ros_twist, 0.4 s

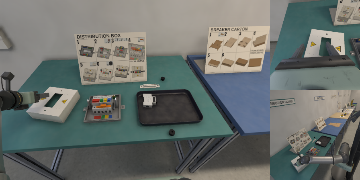R 463 573 109, 76 -1 -65, 1 -100 2, 77. Base. Camera 14 144 548, 72 -5 -69, -8 -100 0

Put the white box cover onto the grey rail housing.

twist: {linear: {x: 0.022, y: 0.023, z: 0.005}, angular: {x: 0.03, y: -0.20, z: -0.54}}
gripper: {position: 0.077}
cmd_vel: {linear: {x: 0.000, y: 0.000}, angular: {z: 0.000}}
